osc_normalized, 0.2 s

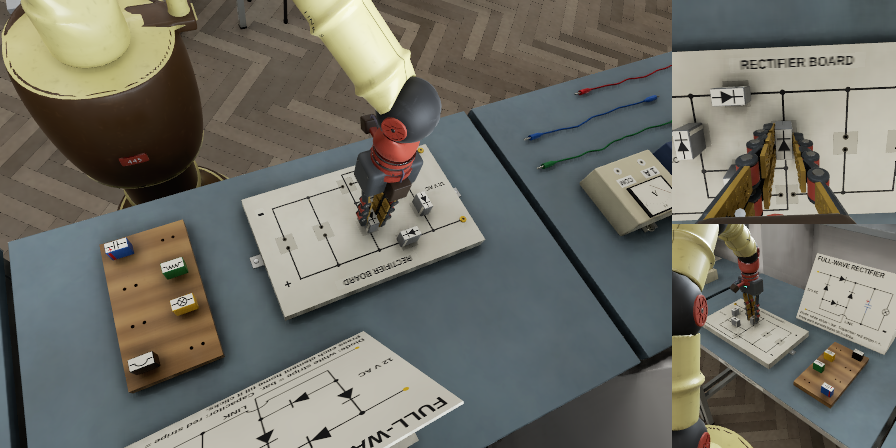R 578 420 72, 0 0 -100, 5 -100 0, 19. Camera 883 170 743, -40 24 -88, 35 93 9

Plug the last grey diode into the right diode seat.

[0.000, 0.000, -0.033, 0.000, 0.000, 0.000, 1.00]
